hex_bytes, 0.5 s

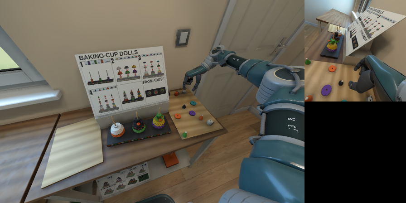R 222 365 501, -9 97 -24, -99 -7 12, 22, tips 15 21 125, 15 73 126, 6 44 74, -10 40 66, -22 39 60. Base. Head -14 43. Camera 1282, 0 69 73, 100 0 0

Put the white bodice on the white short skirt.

5B87A18746D87BAC78C57800800800800800800800800800800800800800800800800800800800800
